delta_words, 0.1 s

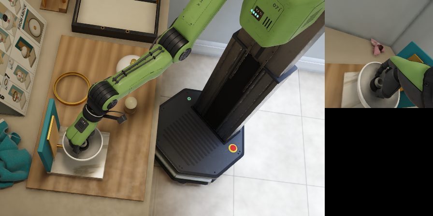R -77 1224 407, 0 100 0, -69 0 -72, 19, tips 4 23 125, 25 68 126, 6 45 69, -10 42 62. Base. Camera 1357, 14 90 41, 99 -15 0

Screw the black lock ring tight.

R up 1 away 1 tipaway 0 close 12t512509498i492492498m500500499r500500500 B500500500
